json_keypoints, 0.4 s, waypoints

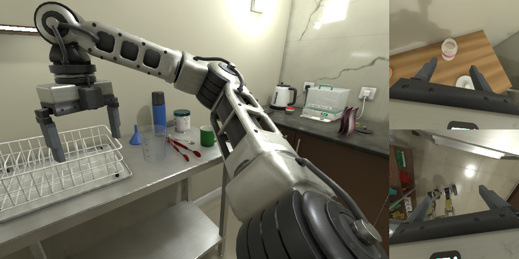R 431 -280 272, 0 0 -100, -2 -100 0, 110. L 640 484 126, 56 35 -75, 53 -85 0, 76. Base. Head -62 21. Camera 84 -82 430, 44 -82 -36, -88 -47 0
{"right": {"points": [431.5, -279.6, 392.1, 432.8, -215.0, 271.9, 429.9, -344.9, 272.2]}, "left": {"points": [571.7, 441.2, 215.4, 664.9, 442.9, 125.8, 614.2, 524.4, 126.1]}, "base": [0.0, 0.0, 0.000], "head": [-1.082, 0.365]}

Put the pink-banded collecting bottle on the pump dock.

{"right": {"points": [430.6, -279.5, 392.4, 432.1, -214.9, 272.3, 429.2, -344.8, 272.6]}, "left": {"points": [571.1, 441.2, 215.8, 664.2, 443.2, 126.3, 613.8, 524.3, 126.5]}, "base": [37.2, 0.9, 0.010]}
